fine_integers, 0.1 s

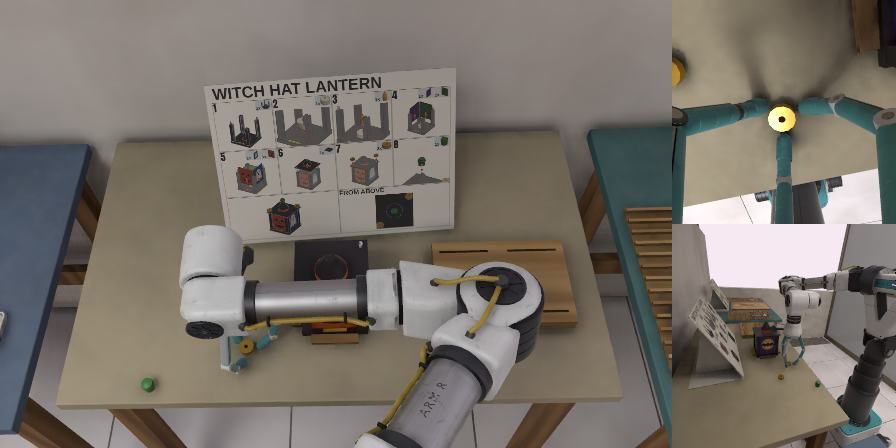R 448 -71 12, 0 0 -100, -69 -72 0, 32, tips 0 -23 200, 19 11 199, -20 12 199. Base. Camera 8 -271 1048, 55 4 -83, 1 -100 -4
44780,-7150,1176,29127,-11742,-10,3247,0,-2266,19957,1931,1119,19931,-1978,1161,19943,0,0,0

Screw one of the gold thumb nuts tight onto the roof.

44823,-7162,2015,29120,-11742,-8,2049,0,-1504,19759,1023,614,19682,-1000,593,19692,-3,-10,1
